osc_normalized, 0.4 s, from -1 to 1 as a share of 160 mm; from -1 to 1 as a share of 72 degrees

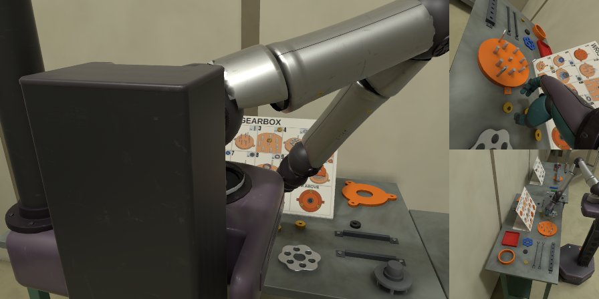R 437 -26 76, 8 -5 -100, 48 88 0, 47, tips 15 17 124, 24 77 125, 6 81 125, -10 41 66, -21 39 60. Base. Camera -351 -159 586, 89 27 -36, 28 -96 -1

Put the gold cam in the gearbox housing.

[-0.002, -0.002, -0.164, 0.036, 0.040, -0.236, 0.15, 0.000, 0.001, 0.001, 0.000, 0.000, 0.000, 0.000, -0.022, 0.000, 0.000, 0.000, 0.000, 0.000, 0.000, 0.000, 0.000, 0.000, 0.000]
